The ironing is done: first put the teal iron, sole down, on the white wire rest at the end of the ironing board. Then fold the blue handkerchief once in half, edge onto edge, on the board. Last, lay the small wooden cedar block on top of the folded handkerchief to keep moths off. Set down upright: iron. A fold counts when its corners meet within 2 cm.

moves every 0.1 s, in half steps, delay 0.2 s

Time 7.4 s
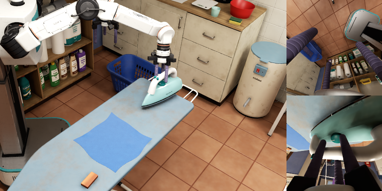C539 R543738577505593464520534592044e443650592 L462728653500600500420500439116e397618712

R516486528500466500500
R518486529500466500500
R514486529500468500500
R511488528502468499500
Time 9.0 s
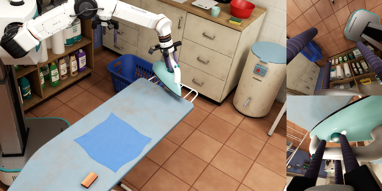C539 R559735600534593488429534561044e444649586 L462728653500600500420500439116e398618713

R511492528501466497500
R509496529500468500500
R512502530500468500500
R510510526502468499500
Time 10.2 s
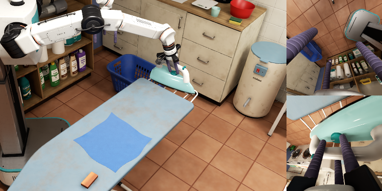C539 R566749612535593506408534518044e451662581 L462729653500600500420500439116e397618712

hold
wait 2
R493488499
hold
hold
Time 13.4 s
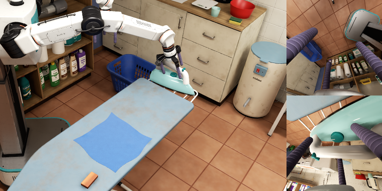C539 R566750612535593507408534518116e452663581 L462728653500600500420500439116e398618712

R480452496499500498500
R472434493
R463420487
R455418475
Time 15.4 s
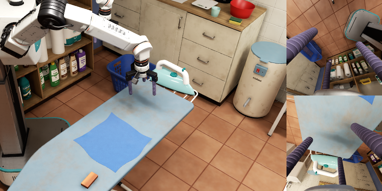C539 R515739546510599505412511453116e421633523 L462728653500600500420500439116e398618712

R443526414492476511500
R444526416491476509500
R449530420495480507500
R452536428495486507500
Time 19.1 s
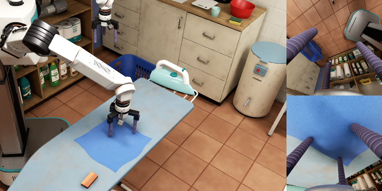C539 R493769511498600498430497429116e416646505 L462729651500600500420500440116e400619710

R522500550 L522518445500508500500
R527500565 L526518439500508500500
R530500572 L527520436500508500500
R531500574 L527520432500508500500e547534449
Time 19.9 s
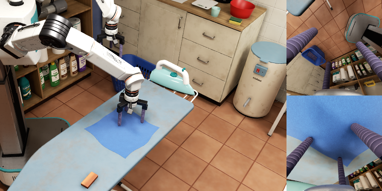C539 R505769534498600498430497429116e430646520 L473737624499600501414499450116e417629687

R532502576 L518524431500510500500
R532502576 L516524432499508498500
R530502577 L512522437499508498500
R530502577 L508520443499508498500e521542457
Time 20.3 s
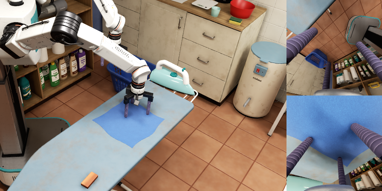C539 R512769550498600498430497429116e437647531 L478743608498600501410499456116e423637674

R529502575 L505518451499506498500
R530502572 L503518456498504501500
R526502563 L504514463498504501500e517540474
R521502554 L504512467499504498500e520542486
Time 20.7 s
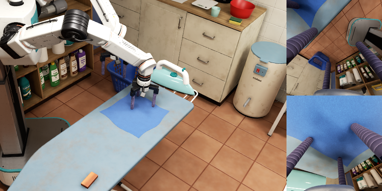C539 R520769565498600498430497429116e443650542 L480748595498600502408499461116e426645665

R516502543 L501508475e517534485
R510502531 L500506482500502500500
R501502517 L499502489
R500502509
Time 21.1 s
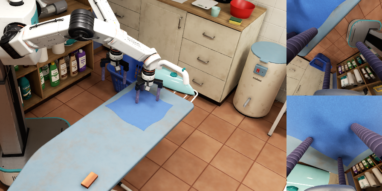C539 R524769575498600498430497429116e447653548 L481751588498600502407499463116e429651661

R498502505
hold
hold
hold
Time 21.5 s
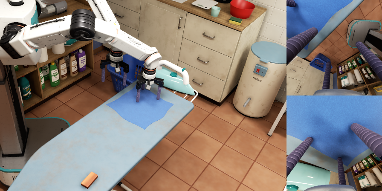C539 R525769577498600498430498429116e447653549 L481751587498600502407499464116e429652661

L498498505
hold
hold
L499498503
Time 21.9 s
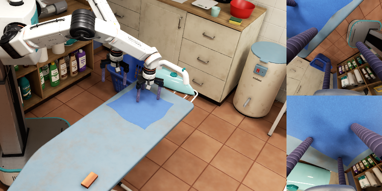C539 R525769577498600498430498429116e447653549 L481751587498600501407499464116e429651661

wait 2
Re505516493
Re506524480
Re508528474
Re508530474
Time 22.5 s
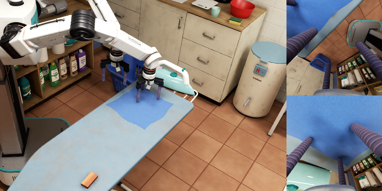C539 R525769577498600498430498429116e447655546 L481751587498600501407499464116e429651661

Re507530477
Re506534475
Re505536473
Re506536475
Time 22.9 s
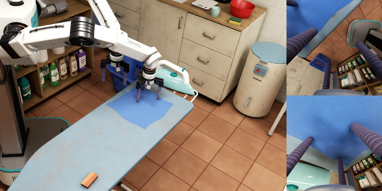C539 R525769577498600498430498429116e447659540 L481751587498600501407499464116e429651661

Re506534480
Re506538480
R497500499e505536482 L498500501
R497490499e503512496 L503506496
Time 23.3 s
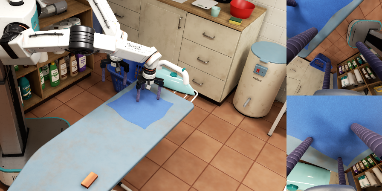C539 R525769577498600498430498429116e447665534 L481751587498600501407499464116e429651661

R495476498 L508514494e514532493
R486470489499510498500 L513524489e520548495
R474478473499524498500 L515530486e523560491
R470486465501530497500 L515532484e522564490
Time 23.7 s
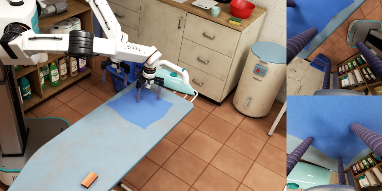C539 R524766576499600498429498430116e445664531 L483753586498600502407498464116e431657660

R469492464501532497500 L515534486e515556484
R468496465499532498500 L512534492e511548486
R467498467498532496500 L505530496e512546497
R471506472498526496500 L500524500e510536502
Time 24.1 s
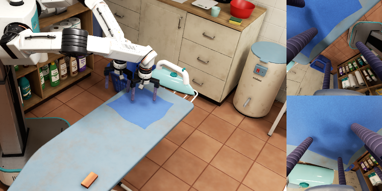C539 R518764568500600499415500448116e439659523 L487761582497600502407498464116e434668658

R478514477499516498500 L499522503e505526497
R488516488500508500500 L499516503
R494518496 L498512501
R496514502 L498510501
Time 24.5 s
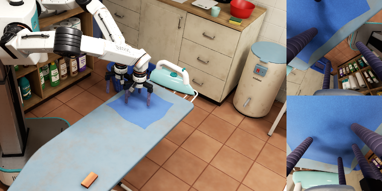C539 R513766563502600498407501463116e436657519 L488767582498600501407498464116e436672658

R495508503 L498508501
R494502505 L500504500499500498500
R492502506501500502500 L504504498
R488502508502500504500 L508504494497500499500
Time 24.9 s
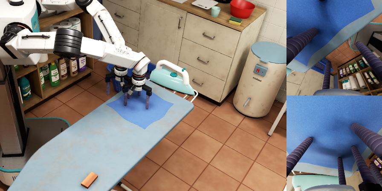C539 R512769562502600498407501464116e436658519 L488769582499600502407499463116e436673658

R485502511502498504500 L510504493496500497500
R485498511504498505500 L509500491496500495500
R485494514505500506500 L509496491495500494500
R483494515505500506500 L510494493496500495500
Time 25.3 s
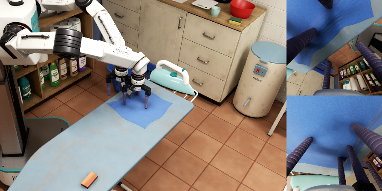C539 R511769564500600500407500463116e436659518 L490769580502600499407501464116e436673658

R481494516503500507500 L507494497496500497500
R483494515503500507500 L505494497499500498500
R486496513 L504494500500498500500
R490498511501498502500 L502498499
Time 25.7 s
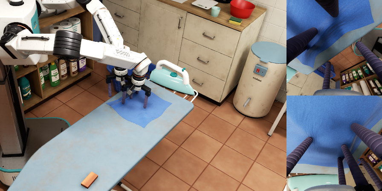C539 R509768565494600505407496464116e436660518 L492768578509599493407505464116e436670661

hold
R491500509
hold
hold
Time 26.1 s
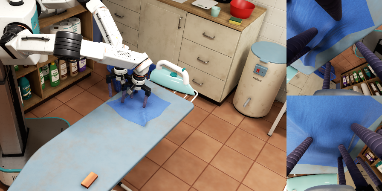C539 R509768565492599506407495463116e436660518 L492768578510599492407507463116e436669661

R504496498496500495500 L496500506498500496500
R517492490493500490500 L494502510492500488500
R524494484489500485500 L489504510489500485500e501482530
R519500484489500485500 L489508510489500485500
R511506490493500490500 L492514506490500489500
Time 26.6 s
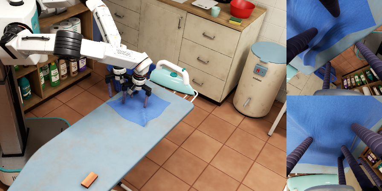C539 R511767563496600503407498464116e436659519 L492768579517598487408511463116e435664666

R503508496 L496514502494500492500
R498508501 L497510499496500495500
R496504502 L498506501496500497500
R492502506 L496504502496500497500
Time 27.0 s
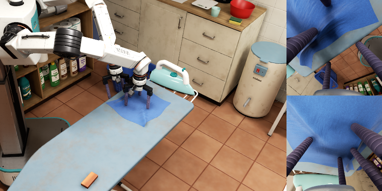C539 R514769562502600499407501464116e437658519 L491772580525595481409516462116e435662668

R487502511 L496504502496500497500
R482502513 L498504501496500497500
R478502515 L500504500
R477502518 L500504500497500499500
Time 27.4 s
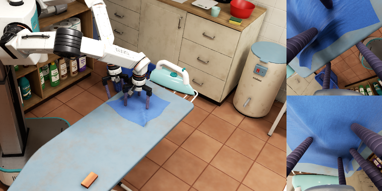C539 R512769563502600499407501464116e436658519 L491772579528594478410518461116e434660668

R479500517 L501504497496500497500
R480500514501500502500 L501504497
R484500512 L501502497
R489500510
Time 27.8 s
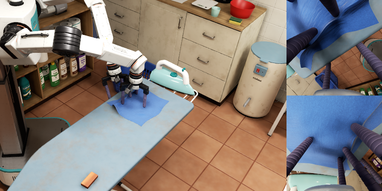C539 R508769566502600498407501463116e436656520 L492772579530592476410519461116e434660668

hold
hold
hold
R485492511504500503500 L494492505504500505500
R478484519505500506500e498506492 L485482511506500508500
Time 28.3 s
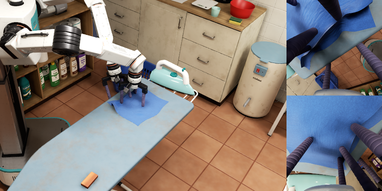C539 R507769566502600498407501464115e436656520 L492772579530592476410519461116e434660668

R466480527509500509500 L473476522506500508500
R454480538510500511500 L461474530507500510500
R450482539511500513500 L458476533510500511500
R454484538511500513500 L462480532510500511500e501494520
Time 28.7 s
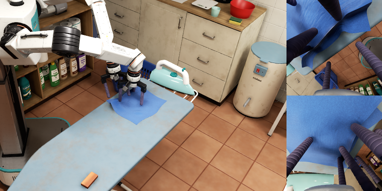C539 R503767570497600502407498464115e434655518 L487769582525595480409516462116e433655671

R467486529507500510500 L473484522506500508500
R478486519506500508500 L485486511503500507500
R493482508505500506500 L500482500503500505500
R505476497504500505500 L513478489504500503500
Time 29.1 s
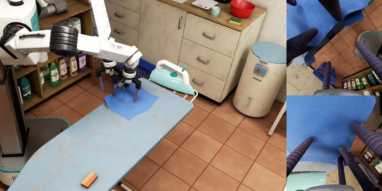C539 R496764576491599507407494463115e433654517 L480765588519597485408512463115e432652675

R516478488 L522480481
R521482483502500504500 L528486475
R526488481 L534494473
R529494482 L536498474
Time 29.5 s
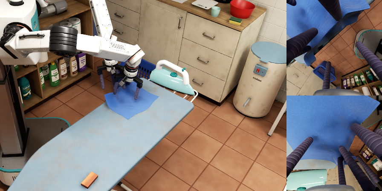C539 R499761573489599509407493463115e433655517 L483761586517598487408511463115e433654672

R530498479 L535502472
R528502480 L535506472500500500500
R526506481 L532510474
R522508485 L527514478
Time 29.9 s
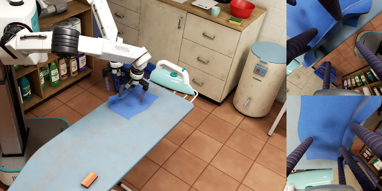C539 R507761567489599509407493463115e435658518 L491761580516598487408510463115e434661666

R514508491 L521514483
R505506497 L513512489
R499500503 L506506495
R496496506
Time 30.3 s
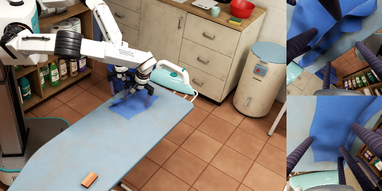C539 R512764563488599509407492463115e437660519 L496764575516598487408510463115e435667661

hold
hold
R497500504504500503500 L505504496501500502500
R504506498 L510508493502500504500
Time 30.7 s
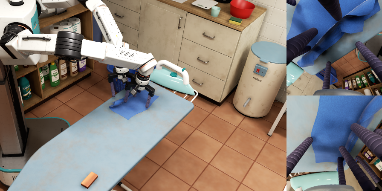C539 R512764562489599509407493463115e437661519 L497764575516598487408510463115e435667661

R512500492 L510508493504500503500
R519490489500500500500e512518507 L508504494504500505500e502540477
R528476480498500496500 L506504495504500505500e502546477
R532470474496500495500 L506500495504500503500e500542478
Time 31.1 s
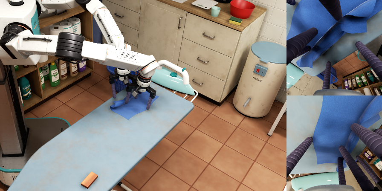C539 R515765561488599510407492463116e439663519 L499766574514598489407509463116e435673657

R525464479495500494500 L501484497501500502500
R513464489494500492500 L495468504497500499500
R495472503494500492500 L485464514494500492500
R482482513494500492500 L473472522493500490500
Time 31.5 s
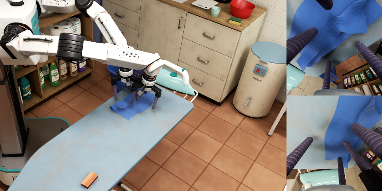C539 R521759556492599507407495464116e438661520 L500764572512599491407507463116e435674656

R477490518495500494500 L475482521493500490500
R481494516496500497500 L481492516495500494500
R488498508 L488498508496500497500
L495500503
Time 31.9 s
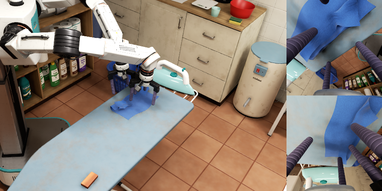C539 R518756558497600503407498464116e435657519 L496759576519597485408512463116e435664665

hold
R498496501499500498500
R496496502
hold
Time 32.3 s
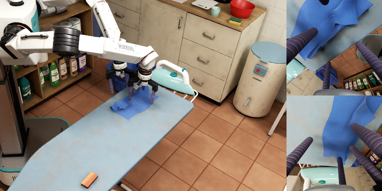C539 R518756558497600502407498464116e435656519 L495760576519597484408512463116e435663666

hold
hold
R489510510498500496500 L514514515498500496500
R479524517496500495500 L528530531495500494500
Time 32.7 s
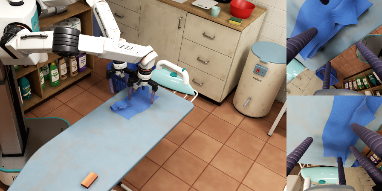C539 R517756558498600502407498464116e435656518 L495760576519597484408512463116e435663666

R476532520496500495500 L524536531495500494500e515530522
R478534519496500495500 L512534521
R483532510 L503530512
R489528505 L495522504499500498500
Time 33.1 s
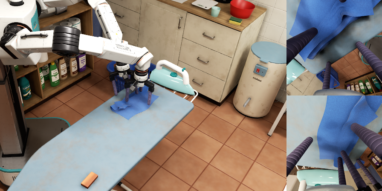C539 R513763562501600499407500464116e435656519 L500767582523596482408514462116e437667670

R493522503 L492518502
R496516502 L493514503
R505508496 L494506505
R515500489499500498500 L495504504
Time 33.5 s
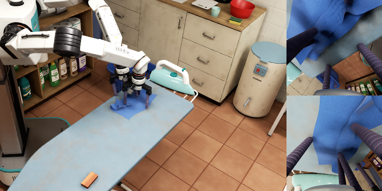C539 R512769563501600499407501464116e436657520 L500771582523595481409515462116e438668670

R521498483
R524498480498500496500
R531496476e510520502
R539496470496500495500e513524505
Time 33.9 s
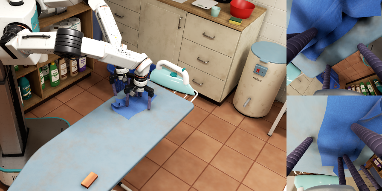C539 R516769559502600498407502464116e437659520 L500771582524595481409516462116e438668671

R544496466495500494500
R542496467496500495500
R541494469496500495500
R539492470496500495500
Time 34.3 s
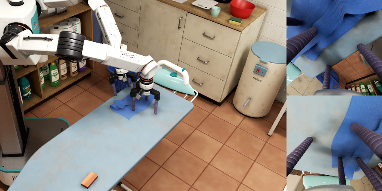C539 R526768552505600496407503463116e439663521 L500771582524595481409516462116e437668671

R533478476498500496500
R523460482502500499500
R514444487504500503500
R507440492504500505500
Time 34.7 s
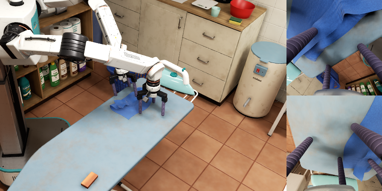C539 R533764546507600495407504463116e441664522 L500771582524595481409516462116e437668671

R504460498502500504500
hold
hold
hold
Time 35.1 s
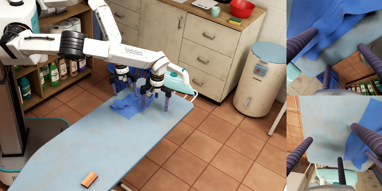C539 R535756545504600497407503463116e441662523 L500771582524595481409516462116e437668671

hold
hold
R481498516
R459498531501500502500
R443496543e483484484
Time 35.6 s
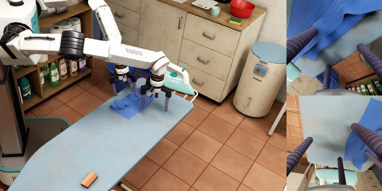C539 R533756546504600497407503463116e440661523 L500771582524595481409516462116e437668671

R434498552502500504500
R429500556
R430506553504500503500
R447522541
